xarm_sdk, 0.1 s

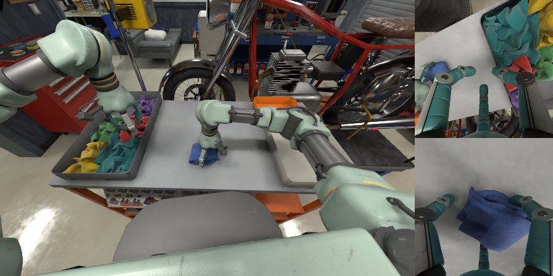R 449 -56 894, 0 0 -100, 5 100 0, 111, tips 0 -66 147, 54 31 147, -54 31 146. L 467 212 1080, 0 0 -100, 0 100 0, 36, tips 0 26 147, 23 -13 147, -23 -13 147. Base. Head -7 50. Camera 103 -8 1419, 64 -7 -77, -11 -99 0
right.set_servo_cartesian([448.9, -56.0, 894.2, 179.8, -0.2, 177.0])
right.set_gripper_position(665)
right.move_thumb(0.0, -66.0, 147.0)
right.move_index(54.2, 31.0, 146.5)
right.move_middle(-54.0, 31.2, 146.4)
left.set_servo_cartesian([467.2, 211.8, 1080.0, 179.9, -0.1, -179.8])
left.set_gripper_position(217)
left.move_thumb(0.0, 25.9, 146.9)
left.move_index(22.7, -13.1, 146.6)
left.move_middle(-22.7, -13.3, 146.5)
base.move(0.0, 0.0, 0.0)
head.move(-6.6, 49.7)

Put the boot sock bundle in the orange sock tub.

right.set_servo_cartesian([448.8, -56.2, 893.9, 179.8, -0.2, 177.0])
right.set_gripper_position(612)
right.move_thumb(0.0, -62.1, 146.0)
right.move_index(49.1, 28.6, 146.5)
right.move_middle(-49.0, 28.2, 146.4)
left.set_servo_cartesian([467.3, 211.9, 1079.9, 179.8, -0.1, -179.8])
left.set_gripper_position(220)
left.move_thumb(0.0, 25.7, 146.8)
left.move_index(23.1, -13.9, 146.2)
left.move_middle(-23.3, -13.4, 146.1)
base.move(0.2, 0.0, 0.0)
